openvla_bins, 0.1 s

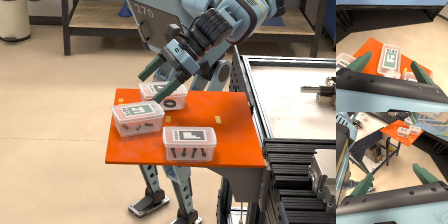R -228 -455 1852, 44 85 -29, -66 9 -75, 110. L -42 -63 1370, -73 68 10, -33 -48 81, 110. Camera 1724, 4 -87 -49

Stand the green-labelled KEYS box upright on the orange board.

128 128 128 128 128 128 255 125 133 130 128 127 128 255
